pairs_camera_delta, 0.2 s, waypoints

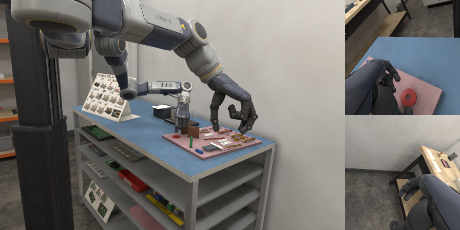R 144 30 602, -3 97 25, 100 3 0, 49, tips 15 14 125, 24 79 126, 6 78 125, -10 40 66, -21 40 60. L 17 80 1218, -18 95 25, 2 -25 97, 34, tips 15 -12 113, 16 -79 111, 6 -44 74, -10 -41 66, -21 -39 60. Base. Camera 428, 4 -97 -25

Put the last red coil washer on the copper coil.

R: position x=+0 y=+0 z=+0 grip=+1 thumb thumb_x=+0 thumb_y=+0 thumb_z=+0 middle middle_x=+0 middle_y=-1 middle_z=+0 ring ring_x=+0 ring_y=+0 ring_z=+0 little little_x=+0 little_y=+0 little_z=+0 | L: position x=-2 y=+20 z=+4 rotation rx=+0.0 ry=+0.0 rz=-0.1 grip=-2 thumb thumb_x=+0 thumb_y=-1 thumb_z=-2 index index_x=+0 index_y=+0 index_z=-3 middle middle_x=+0 middle_y=+0 middle_z=+0 ring ring_x=+0 ring_y=+0 ring_z=-1 little little_x=+0 little_y=+0 little_z=-1 | base forward=+0 left=+0 turn_left=+0.0
